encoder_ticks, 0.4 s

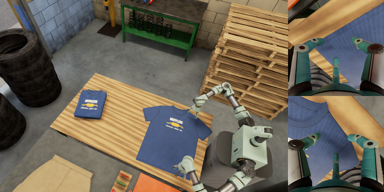R joints 108 54 -111 109 -111 97 23, 464 -297 65, -1 0 -100, -100 0 1, 76, tips 0 -52 147, 37 21 147, -37 21 147. L joints 86 57 -80 109 -130 119 11, 462 306 66, -1 0 -100, 100 0 -1, 76, tips 0 52 147, 37 -21 147, -37 -22 147. Torso joints 255. Base. Camera 681 802 1604, 18 -58 -80, -94 -34 4
3281,2662,781,3287,783,3150,2306,76,0,-52,147,37,21,147,-37,21,147,3031,2693,1133,3287,567,3407,2176,76,0,52,147,37,-21,147,-37,-22,147,255,0,0,2048

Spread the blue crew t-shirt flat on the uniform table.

3238,2653,780,3274,767,3113,2323,52,0,-35,147,29,17,147,-29,17,147,2992,2688,1132,3277,555,3367,2190,53,0,35,147,29,-16,147,-29,-17,147,255,0,0,2048
